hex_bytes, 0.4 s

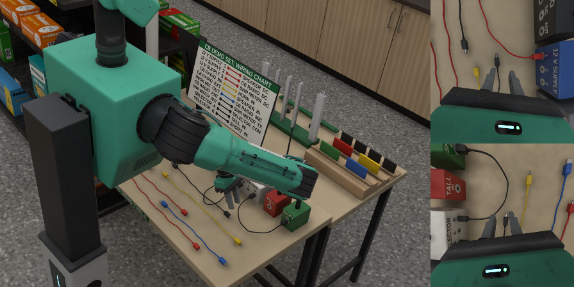R 154 1258 1309, 27 94 -21, -60 0 -80, 29. L -47 1257 1564, -14 94 31, 91 0 41, 31. Base. Camera 1335, 4 60 80, 100 -7 0

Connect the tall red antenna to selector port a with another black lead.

68E8248587187FEAA6BCB8B974D9248C980058FBA5800800800
